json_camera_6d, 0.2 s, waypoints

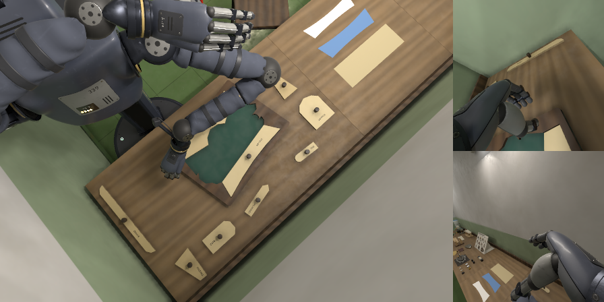R -10 -256 534, 55 -42 73, 82 43 -38, 96, tips 15 -12 123, 21 106 124, 4 106 125, -13 107 122, -28 104 102. L -203 50 1103, 0 18 98, 51 -85 16, 34, tips 15 -23 124, 21 -71 125, 4 -72 126, -12 -72 122, -27 -74 109. Camera 1181, 1 -17 -99
{"right": {"position": [-0.010, -0.256, 0.534], "rotation": [0.153, -0.803, -0.576, 0.823, 0.427, -0.375], "gripper": 0.096, "thumb": [0.015, -0.012, 0.123], "index": [0.021, 0.106, 0.124], "middle": [0.004, 0.106, 0.125], "ring": [-0.013, 0.107, 0.122], "little": [-0.028, 0.104, 0.102]}, "left": {"position": [-0.203, 0.050, 1.103], "rotation": [-0.861, -0.501, 0.087, 0.509, -0.846, 0.157], "gripper": 0.034, "thumb": [0.015, -0.023, 0.124], "index": [0.021, -0.071, 0.125], "middle": [0.004, -0.072, 0.126], "ring": [-0.012, -0.072, 0.122], "little": [-0.027, -0.074, 0.109]}}

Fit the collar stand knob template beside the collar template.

{"right": {"position": [-0.010, -0.257, 0.533], "rotation": [0.153, -0.802, -0.577, 0.823, 0.427, -0.376], "gripper": 0.096, "thumb": [0.015, -0.012, 0.123], "index": [0.021, 0.106, 0.124], "middle": [0.004, 0.106, 0.125], "ring": [-0.013, 0.107, 0.122], "little": [-0.028, 0.104, 0.102]}, "left": {"position": [-0.234, 0.085, 1.095], "rotation": [-0.913, -0.403, 0.058, 0.407, -0.898, 0.165], "gripper": 0.035, "thumb": [0.015, -0.022, 0.124], "index": [0.021, -0.071, 0.125], "middle": [0.004, -0.072, 0.126], "ring": [-0.012, -0.072, 0.122], "little": [-0.027, -0.075, 0.109]}}
